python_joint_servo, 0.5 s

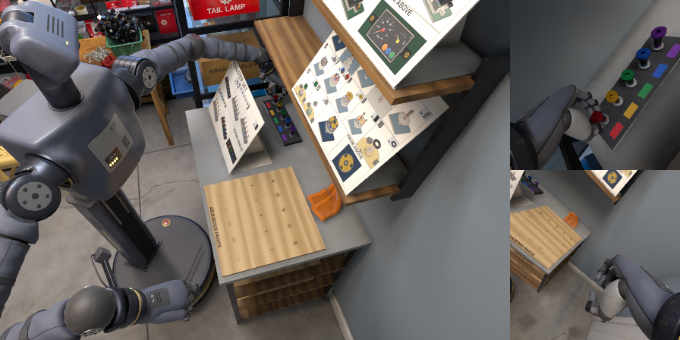R joints 37 77 -19 122 92 -74 -2, 442 -300 352, 0 0 -100, 76 65 0, 11, tips 17 28 107, 17 66 108, 6 43 74, -10 40 66, -21 39 60. L joints 6 74 -23 47 108 -41 -36, 385 740 65, -13 -4 -99, -96 -25 14, 19, tips 15 -30 124, 24 -64 125, 6 -65 125, -10 -42 56, -22 -42 51. Torso joints 789. Base. Camera 661 -401 1082, -19 55 -81, 95 31 -1
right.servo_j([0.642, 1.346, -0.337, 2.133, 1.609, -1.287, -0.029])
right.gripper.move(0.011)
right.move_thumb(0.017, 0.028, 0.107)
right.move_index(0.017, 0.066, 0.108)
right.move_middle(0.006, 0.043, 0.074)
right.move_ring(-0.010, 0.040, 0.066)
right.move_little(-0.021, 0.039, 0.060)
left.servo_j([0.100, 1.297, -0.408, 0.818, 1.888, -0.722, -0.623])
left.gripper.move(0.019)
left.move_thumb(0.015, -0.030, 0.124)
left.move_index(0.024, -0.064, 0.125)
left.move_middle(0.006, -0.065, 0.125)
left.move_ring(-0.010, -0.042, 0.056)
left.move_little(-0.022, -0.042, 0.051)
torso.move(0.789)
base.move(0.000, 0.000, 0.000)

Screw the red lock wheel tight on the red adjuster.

right.servo_j([0.641, 1.347, -0.337, 2.132, 1.610, -1.286, -0.031])
right.gripper.move(0.012)
right.move_middle(0.006, 0.043, 0.073)
right.move_little(-0.021, 0.039, 0.059)
left.servo_j([0.050, 1.403, -0.541, 0.993, 1.677, -0.561, 0.047])
left.gripper.move(0.024)
left.move_thumb(0.014, -0.027, 0.124)
left.move_index(0.024, -0.067, 0.125)
left.move_middle(0.006, -0.068, 0.125)
left.move_little(-0.021, -0.041, 0.051)
